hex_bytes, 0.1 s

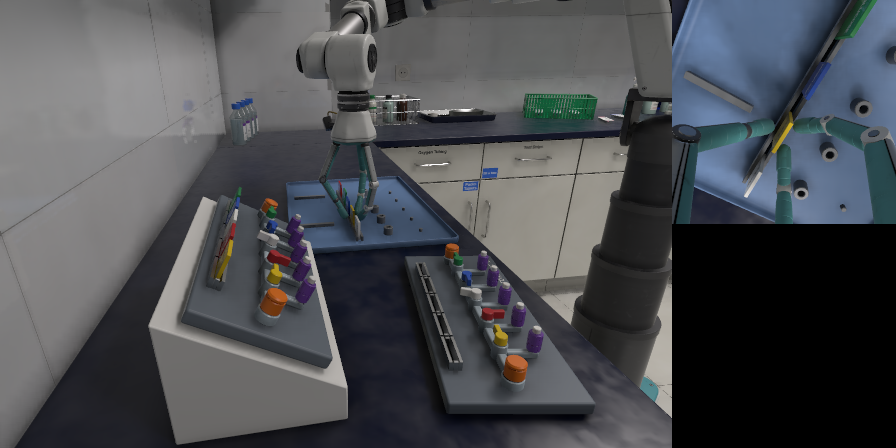R 30 296 778, 0 100 0, 99 0 13, 22, tips 0 -18 199, 15 9 199, -15 9 199. Base. Camera 326, -1 38 92, 100 2 0

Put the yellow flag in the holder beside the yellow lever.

800800800800800800EA980081B8007E57F27FF81B7F27FF800800800
